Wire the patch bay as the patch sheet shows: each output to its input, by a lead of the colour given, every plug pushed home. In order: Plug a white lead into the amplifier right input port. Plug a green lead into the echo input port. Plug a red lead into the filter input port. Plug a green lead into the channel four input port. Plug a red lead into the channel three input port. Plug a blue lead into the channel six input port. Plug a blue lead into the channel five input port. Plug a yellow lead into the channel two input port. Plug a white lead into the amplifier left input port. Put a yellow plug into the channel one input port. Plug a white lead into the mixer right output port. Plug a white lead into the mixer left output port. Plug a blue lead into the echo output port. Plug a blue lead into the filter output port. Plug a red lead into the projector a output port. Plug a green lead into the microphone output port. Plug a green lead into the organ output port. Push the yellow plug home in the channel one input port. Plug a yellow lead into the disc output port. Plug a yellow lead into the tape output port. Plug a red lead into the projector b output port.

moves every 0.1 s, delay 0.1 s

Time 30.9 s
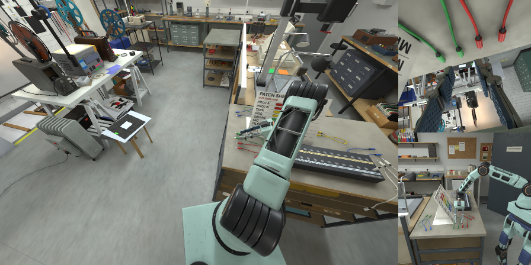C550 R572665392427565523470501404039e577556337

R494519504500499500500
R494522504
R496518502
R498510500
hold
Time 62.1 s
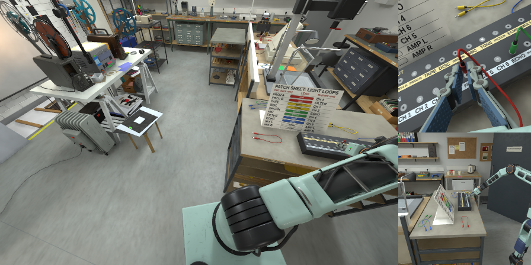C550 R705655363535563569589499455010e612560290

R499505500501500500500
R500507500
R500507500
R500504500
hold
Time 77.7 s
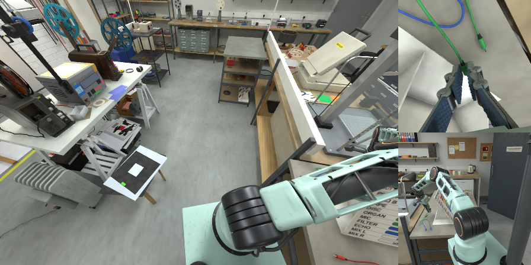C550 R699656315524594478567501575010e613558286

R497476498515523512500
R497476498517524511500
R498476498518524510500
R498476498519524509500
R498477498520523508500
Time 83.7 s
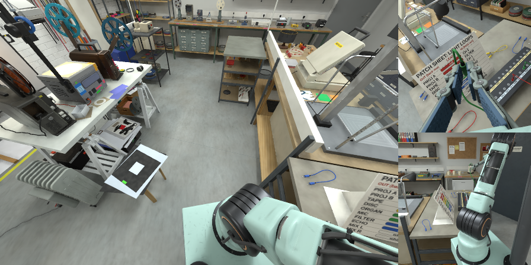C550 R676556214561550562572499431010e564515221

B453513500
B448515500
B443517500
B439518500
B435519500
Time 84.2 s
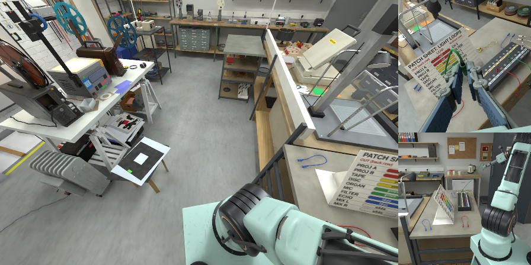C550 R676556214560550562572499431010e563515220

B433519500
B434519500
B434519500
B435519500
B439518500
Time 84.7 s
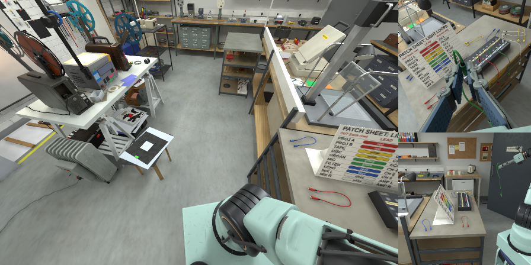C550 R676555214560550562572499431010e563515220

B443517500
B448515500
B455513500
B462511500
B470509500
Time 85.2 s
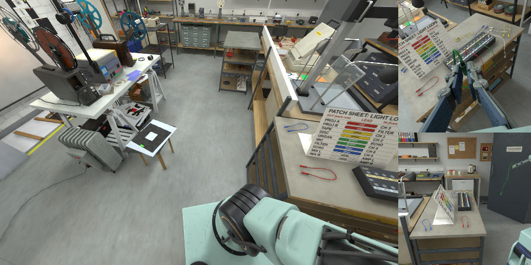C549 R676556214560549563572499431010e564515222

B478507500
B486504500
hold
B496496500
B492488500
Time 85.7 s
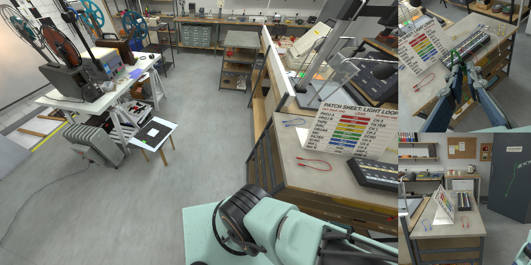C550 R676555214560549562572499431010e564515224

B485481500
B480475500
B477470500
B476468500
B475468500
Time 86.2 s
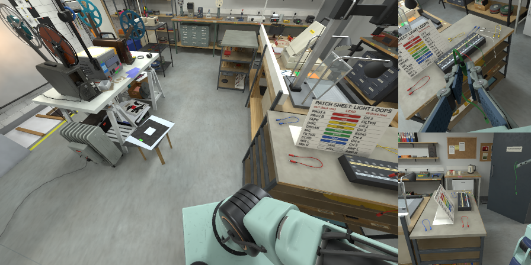C550 R676555214561549562572499431010e566515223

B476470500
B479473500
B484478500
B489485500
B494493500
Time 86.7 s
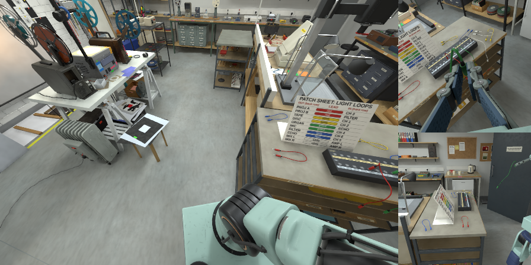C550 R676556214560550563572499431010e564515223

hold
hold
hold
hold
hold
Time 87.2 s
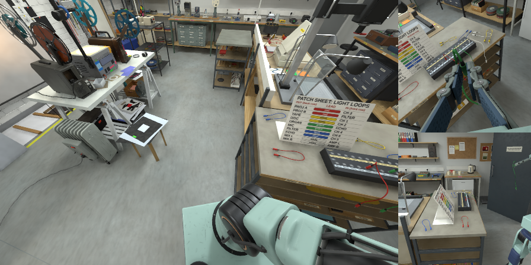C550 R676555214561550562572499431010e564515224

hold
hold
hold
hold
R501502500
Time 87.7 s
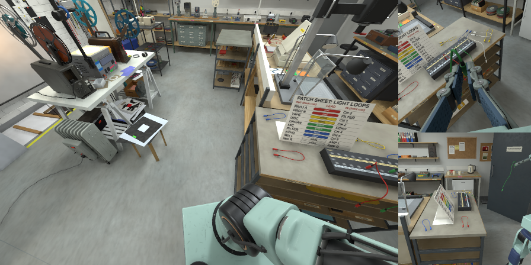C550 R676556214560550562572499431010e564515224

R501505499500501500500
R502511499500502500500e503498506
R502517500500502500500e504498507
R502523501500503500500e504498507
R502529501500504500500e504498507
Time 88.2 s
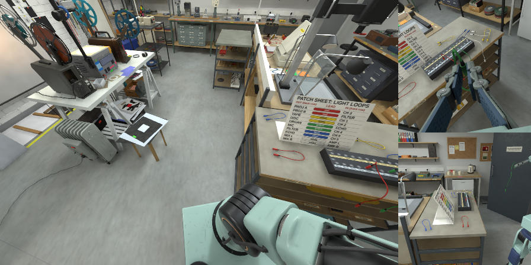C550 R677561214562549561571499429010e565515226

R504533504500504500500
R506537507499504500500
R508541513499505500500
R510543518500506500500
R512544522500506501500
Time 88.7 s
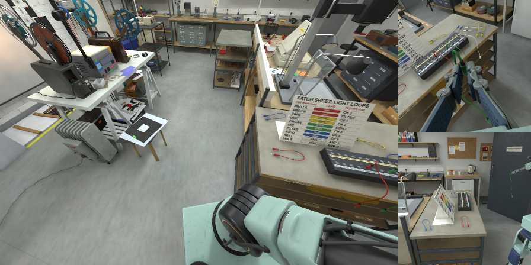C550 R680581219567549556564499424010e567514228

R514544526500506501500
R516542532499505500500
R517538537499505500500
R519534541500505500500
R520532545500504500500e516508503
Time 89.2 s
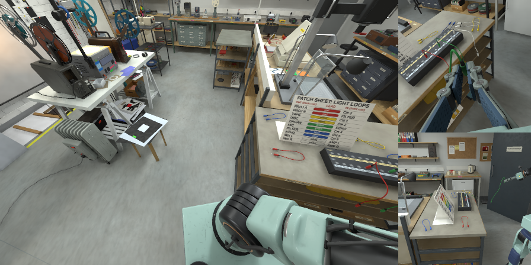C550 R689604235572549549557499418010e574517230

R521530546499503500500e517510502
R521530549500503500500
R520528549500502500500
R519525549
R518522549500499500500
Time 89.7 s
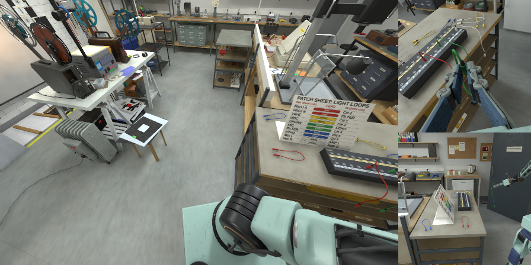C550 R699620261574549546553499415010e586525232

R517522549500497500500
R516519548500496500500e524520510
R515518549500494500500
R514517548500493499500
R513516548500491499500
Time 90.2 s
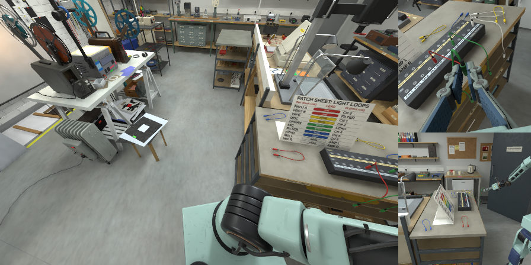C550 R708632287570550551560499420010e599536239

R512514547500489499500
R511513546500488500500e520527511
R510514544501488500500
R510514542501488500500
R509515537500489500500
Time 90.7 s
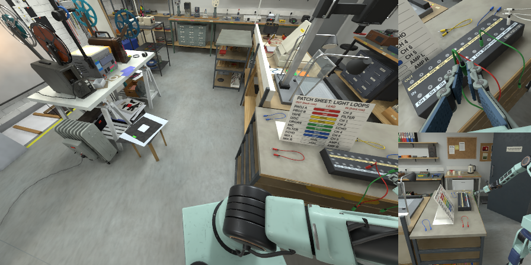C550 R714640312558550565575499434010e610550249

R507516534500489500500
R506516529500490499500
R505516524500492499500
R503516519500493500500
R503514514500494500500
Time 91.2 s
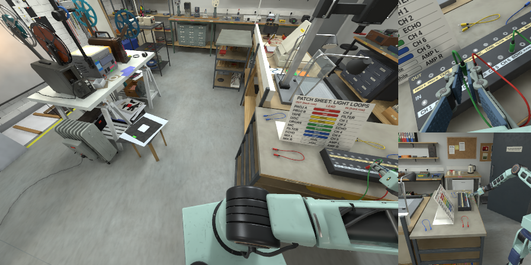C550 R717649329544550575586499449010e616564260

R502512509500495500500
R501511506500497500500
R501509503501499499500
R501507502
R500505500500500500500
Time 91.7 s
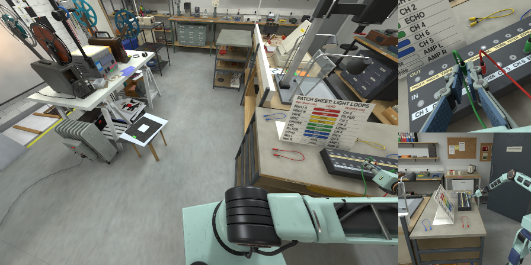C550 R718655332540549578589499455010e618572263

R500503500
hold
hold
hold
hold
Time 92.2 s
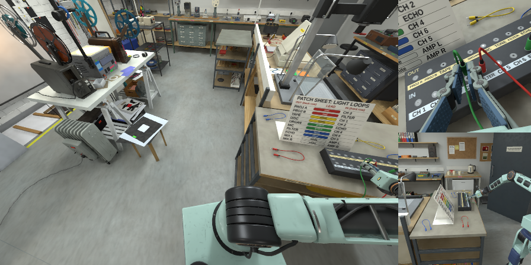C550 R718656333539550577589499455010e618572263

hold
hold
hold
R499501500502499499500
R499503500503500499500
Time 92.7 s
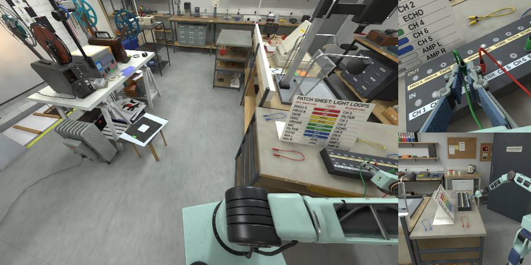C550 R718656333539549578589499455010e618573263

R499504499503500499500
R500504499
R500505500
R500506501
R500505500
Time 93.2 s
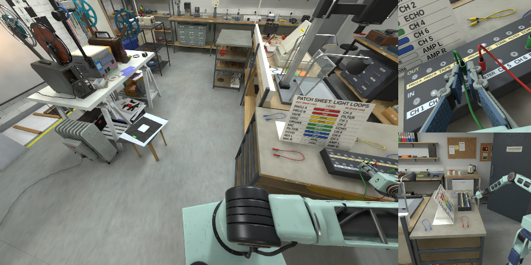C550 R717658333539546580590499456010e619576261

hold
hold
hold
R500507500
R500511500
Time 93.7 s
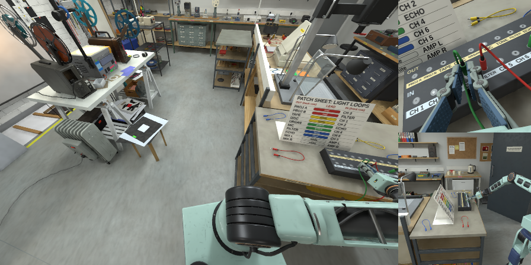C550 R717659333539546580590499456010e619577261

R500514500
R500514500
R500514500
hold
hold
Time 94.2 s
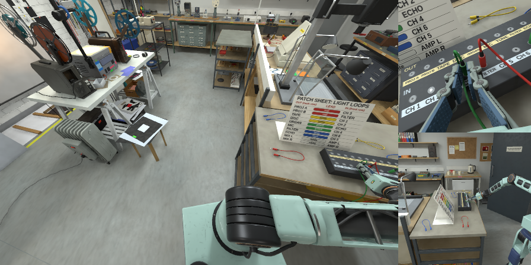C550 R718661333540545580590499456010e620579261

hold
hold
hold
hold
hold
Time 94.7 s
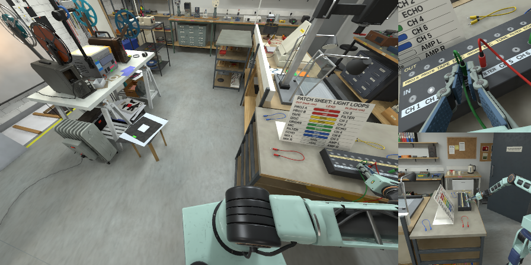C550 R718661333540545580590499456010e620579261

hold
hold
R500505500
R500501500
R499500500
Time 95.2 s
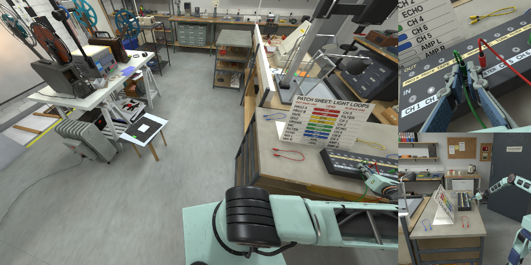C550 R718661333540545580590499456010e619578261

R499500500499500500514
R499500500499500500511
hold
hold
R500500499
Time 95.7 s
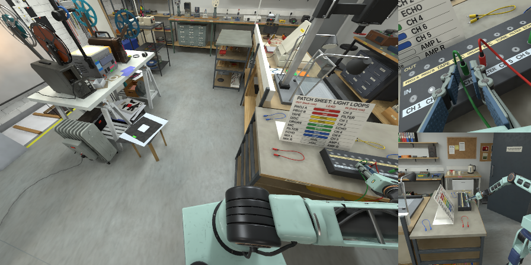C550 R717661333540546579590499455021e619577261

R496493492
R492485483
R489475476
R487470473
R485465472
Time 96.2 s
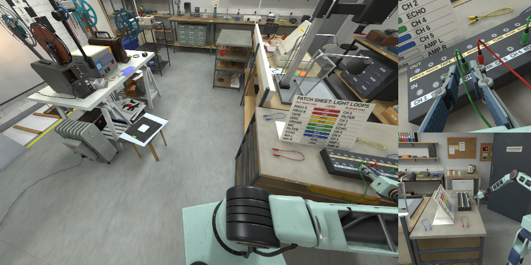C550 R713653325540547579589499455022e616565254

R485465474
R490478484
hold
hold
R501500501
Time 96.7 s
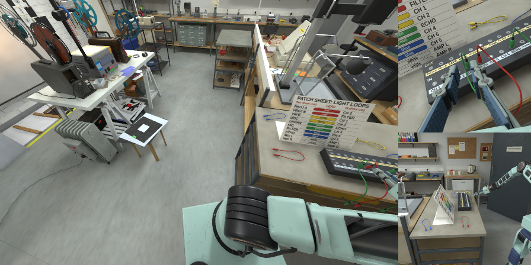C550 R708642316540547579589499455022e612555249

hold
hold
hold
hold
hold
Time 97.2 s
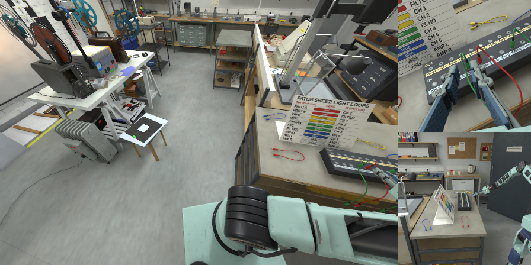C550 R709642316540547579590499456022e612555249

hold
hold
hold
hold
hold
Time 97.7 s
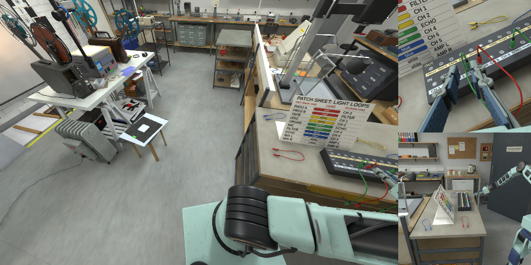C550 R709642316540547579590499456022e612555249

hold
hold
hold
hold
hold
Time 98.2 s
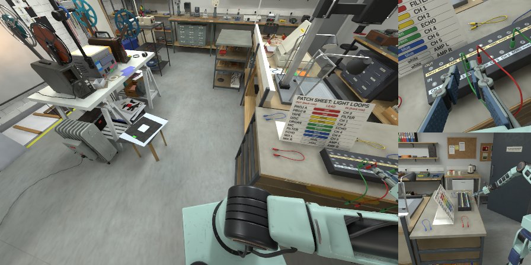C550 R709642316540547579590499456022e612555249

R499497504490503506518
R498494507479506512500
R495493508475509514500
R492497504476511515500
R488499501477513516500
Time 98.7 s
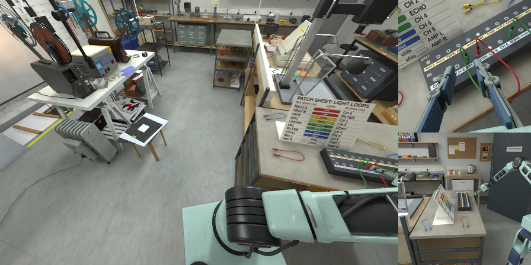C550 R707641318536572559585500447040e607541272

R483501501478514516500
R477503501479515517500
R473504501481517518500
R467505503482518518500
R462505508484518518500
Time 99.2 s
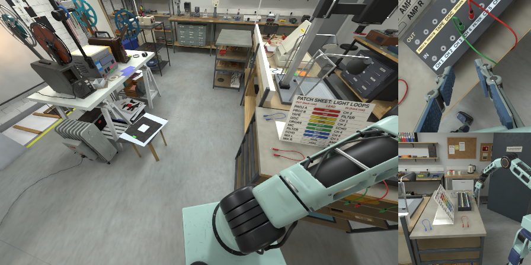C550 R695642319520596520567502426040e600542300

R457505513486518519500
R454505516488518519500
R452506520490519519500
R450505523492519519500
R450504528493519519500
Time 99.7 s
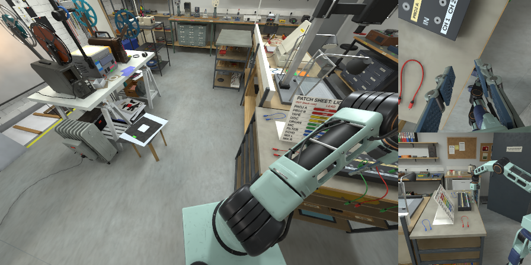C550 R672645327489599497538501408040e597550313

R451505533495518518500
R454506538497517517500
R457507540498517517500
R459507543499517516500
R461508544500517515500
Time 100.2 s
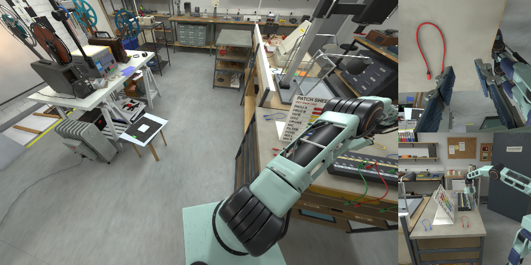C550 R647648346458591498506501400040e598560319

R465510542501516514500e500520508
R471513537502514512500
R474517533502512510500
R478520529502510509500
R486526519502507506500
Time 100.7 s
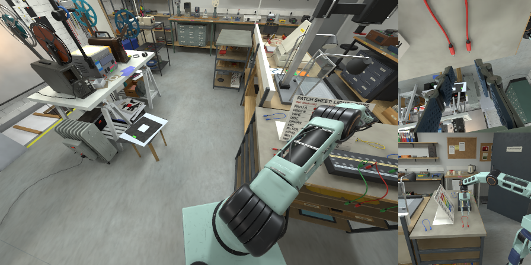C550 R630654367441580513480501402040e598570323

R494531508
R498521502
R500507500501501500500
hold
hold
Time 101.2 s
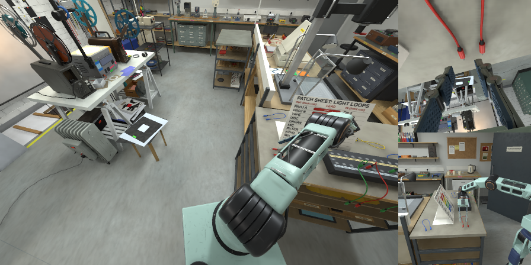C550 R628664371438577517475502403040e599575323

R499508501500500500487
R496515501
R495517501
R496515501
R498513501
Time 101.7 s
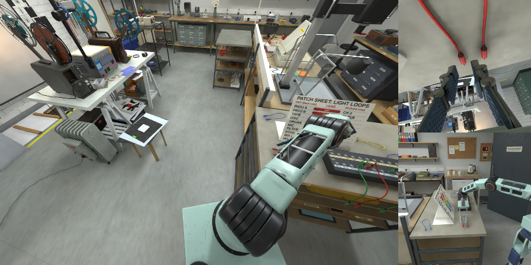C550 R626670371438577517475501403027e599578323

R499511501500501499500
R500507500
R500502500500500500500
hold
hold
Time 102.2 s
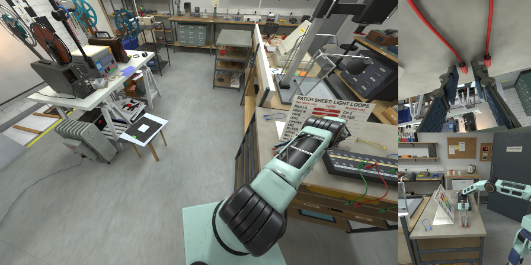C550 R626674371439577517475502403027e599580324

R500500500500500500473
hold
R500500500
hold
hold
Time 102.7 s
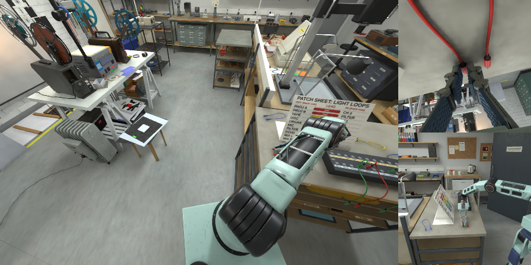C550 R626674371438577517475501403011e599580323

hold
hold
hold
R500496500
R499492500
R499484500
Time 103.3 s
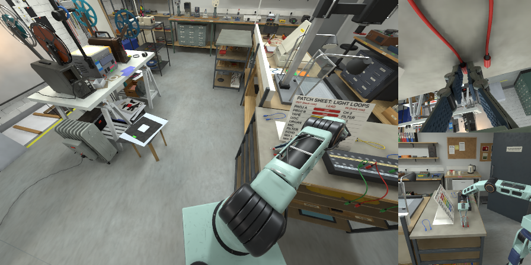C550 R626673371439577517475502403010e599578324

R498476500
R496466499
R492459498
R488453497
R485450497e481458502
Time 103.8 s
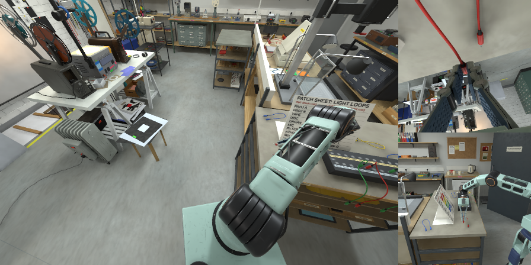C550 R623656371439577518474502403010e594561324

R483448497
R482447497
R482447496
R482446496
R482448496
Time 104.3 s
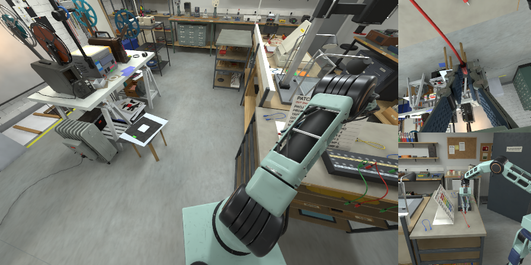C550 R614627369439577518474502403010e582538321

R481449497
R482449497
R483451497
R485459498
R488466499
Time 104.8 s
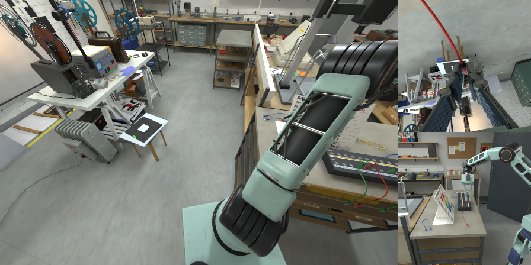C550 R604601367439577518474502403010e571523315

R492477499
R495486500
R498494500
hold
hold
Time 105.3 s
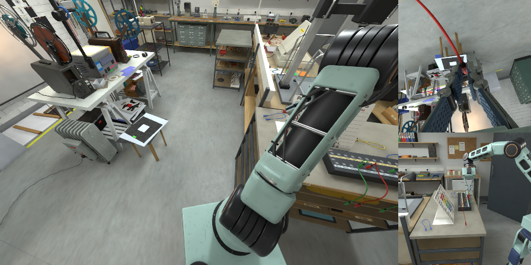C550 R601591367439577517475501403010e569520313

hold
hold
R500498500
R500495500
R500491500
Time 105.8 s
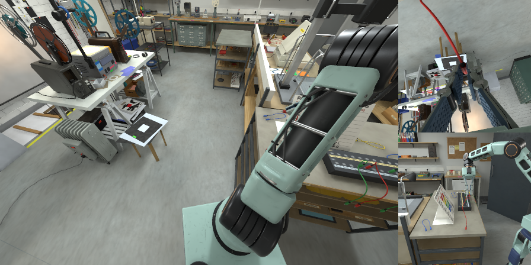C550 R601591367438577517475501403010e569520313

R501488498500500499500
R504487495500499498500
R507488491499498497500
R510489486498497495500
R514489482498496493500
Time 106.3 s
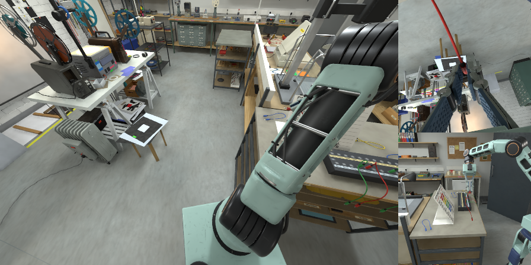C550 R603585364441579515477502403010e568518311

R518489476498495490500
R522491471498495488500
R526493466498494487500
R530497462497492485500
R534501458497491482500
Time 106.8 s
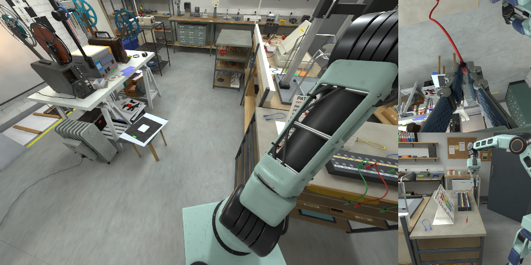C550 R615580349458590508487502401010e565513305

R537505454497491480500
R538507452498491479500
R538508453499490479500
R540508452500490479500
R539507452501490479500
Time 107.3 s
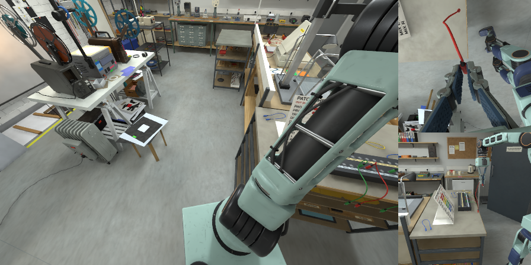C550 R635583324492600501505501400010e557505294

R539506452502490479500
R539507452502491479500
R539510454503491479500
R538514459504491480500
R539518462504491481500
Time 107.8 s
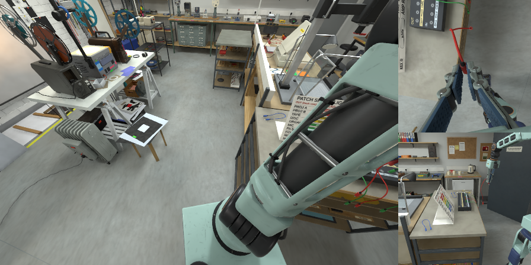C550 R656588299528596508523501403010e552501281

R538521467504492482500
R537526471505492483500
R536529474505493484500
R537534478505494485500
R535537484505494487500
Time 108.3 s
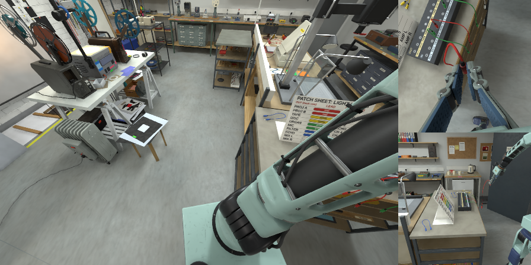C550 R676601283553582521538500407010e564504275

R532539492505493489500e540519479
R528538500505493490500e539522481
R527536510504493491500e539524484
R525533517504493493500
R522530523504492495500
